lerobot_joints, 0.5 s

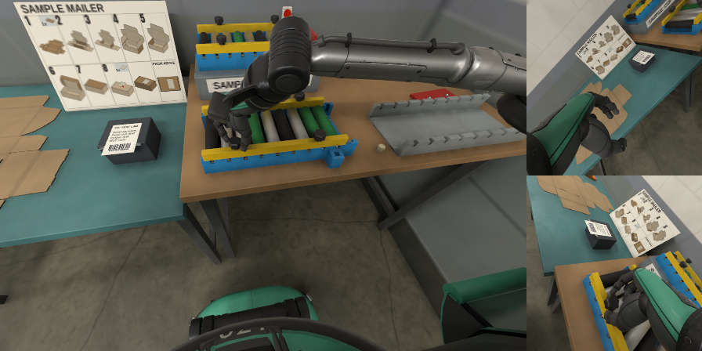R joints 104 44 -91 122 69 -62 43, 459 -12 946, 0 0 -100, 77 64 0, 19, tips 13 22 124, 19 69 126, 7 45 65, -10 42 58, -22 41 53. L joints 141 123 -86 108 97 -100 -23, 274 559 1063, 1 0 -100, -98 19 -1, 46, tips 15 -16 124, 24 -78 126, 7 -77 125, -10 -40 66, -22 -39 59. Torso joints 206. Base. Head -10 45. Camera 152 -14 1243, 57 -12 -81, -17 -98 3
{"right_j1.pos": 104.1, "right_j2.pos": 44.3, "right_j3.pos": -90.8, "right_j4.pos": 121.6, "right_j5.pos": 69.3, "right_j6.pos": -61.7, "right_j7.pos": 43.4, "right_grip.pos": 20, "right_thumb_x.pos": 12.9, "right_thumb_y.pos": 22.5, "right_thumb_z.pos": 124.3, "right_index_x.pos": 18.7, "right_index_y.pos": 69.0, "right_index_z.pos": 125.6, "right_middle_x.pos": 6.8, "right_middle_y.pos": 44.9, "right_middle_z.pos": 65.4, "right_ring_x.pos": -9.9, "right_ring_y.pos": 41.9, "right_ring_z.pos": 58.1, "right_little_x.pos": -21.9, "right_little_y.pos": 40.7, "right_little_z.pos": 52.8, "left_j1.pos": 141.5, "left_j2.pos": 122.8, "left_j3.pos": -85.7, "left_j4.pos": 108.0, "left_j5.pos": 96.8, "left_j6.pos": -100.3, "left_j7.pos": -22.7, "left_grip.pos": 48, "left_thumb_x.pos": 15.2, "left_thumb_y.pos": -16.3, "left_thumb_z.pos": 124.3, "left_index_x.pos": 24.4, "left_index_y.pos": -77.7, "left_index_z.pos": 125.8, "left_middle_x.pos": 6.5, "left_middle_y.pos": -77.0, "left_middle_z.pos": 125.1, "left_ring_x.pos": -9.7, "left_ring_y.pos": -40.0, "left_ring_z.pos": 66.0, "left_little_x.pos": -21.6, "left_little_y.pos": -38.7, "left_little_z.pos": 59.3, "t1.pos": 206.0, "forward.pos": 0.0, "left.pos": 0.0, "turn_left.pos": 0.0, "pan.pos": -10.0, "tilt.pos": 44.9}

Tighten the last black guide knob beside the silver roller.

{"right_j1.pos": 104.1, "right_j2.pos": 44.3, "right_j3.pos": -90.8, "right_j4.pos": 121.6, "right_j5.pos": 69.3, "right_j6.pos": -61.7, "right_j7.pos": 43.4, "right_grip.pos": 0, "right_thumb_x.pos": 3.8, "right_thumb_y.pos": 38.4, "right_thumb_z.pos": 124.1, "right_index_x.pos": 28.2, "right_index_y.pos": 53.6, "right_index_z.pos": 123.8, "right_middle_x.pos": 6.8, "right_middle_y.pos": 44.9, "right_middle_z.pos": 67.3, "right_ring_x.pos": -9.9, "right_ring_y.pos": 41.9, "right_ring_z.pos": 60.2, "right_little_x.pos": -21.0, "right_little_y.pos": 40.9, "right_little_z.pos": 54.6, "left_j1.pos": 141.5, "left_j2.pos": 122.8, "left_j3.pos": -85.7, "left_j4.pos": 108.0, "left_j5.pos": 96.8, "left_j6.pos": -100.3, "left_j7.pos": -22.7, "left_grip.pos": 48, "left_thumb_x.pos": 15.4, "left_thumb_y.pos": -16.9, "left_thumb_z.pos": 124.3, "left_index_x.pos": 24.4, "left_index_y.pos": -77.8, "left_index_z.pos": 125.8, "left_middle_x.pos": 6.5, "left_middle_y.pos": -76.9, "left_middle_z.pos": 125.1, "left_ring_x.pos": -9.7, "left_ring_y.pos": -40.0, "left_ring_z.pos": 65.9, "left_little_x.pos": -21.3, "left_little_y.pos": -38.8, "left_little_z.pos": 58.6, "t1.pos": 206.0, "forward.pos": 0.1, "left.pos": 0.0, "turn_left.pos": 0.0, "pan.pos": -10.1, "tilt.pos": 44.9}
